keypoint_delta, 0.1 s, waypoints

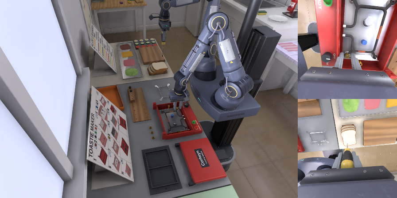R 96 581 1238, 0 100 0, -20 0 98, 29. L 172 830 803, 0 100 0, -98 0 -20, 24. Base. Camera 1691, -1 69 73, 100 1 0

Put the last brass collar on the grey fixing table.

R500500500494499528506499471 L500501500500500500500499500 B500500500
